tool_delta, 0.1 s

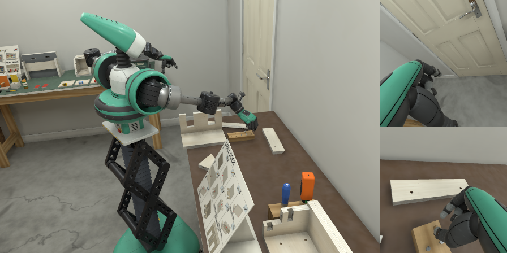R 290 904 1585, 14 98 14, 78 -2 -63, 9, tips 15 30 124, 15 63 125, 6 43 74, -10 40 66, -21 39 60. L -181 633 1941, 13 98 11, -75 17 -64, 71, tips 15 12 123, 15 -104 124, 7 -44 74, -10 -40 66, -21 -39 59. Base. Camera 971, -4 48 88, 100 8 0

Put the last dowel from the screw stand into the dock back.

R498498508501499501500t500500500i500501500m500499500r500500500l500500500 L500500500500500500499t500500500i500498499m500500499r500500500l500500500 B500500500
